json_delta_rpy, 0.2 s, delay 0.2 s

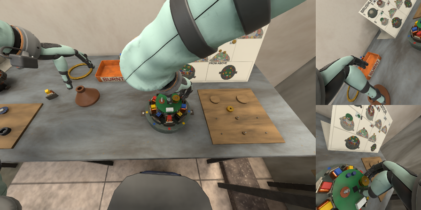R 426 -39 945, -1 1 -100, 53 -85 -1, 31, tips 12 18 104, 20 61 106, 5 61 106. L 462 269 1003, 0 0 -100, -97 26 0, 81, tips 13 10 103, 18 -89 104, 3 -90 105. Base. Head 3 41. Camera 214 7 1230, 54 4 -84, 6 -100 -1

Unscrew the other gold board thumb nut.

{"right": {"position": {"x": 1.2, "y": -0.9, "z": -0.6}, "rotation": {"roll": 0.2, "pitch": -0.1, "yaw": -0.2}}, "left": {"position": {"x": 0.8, "y": -0.7, "z": -0.2}}}
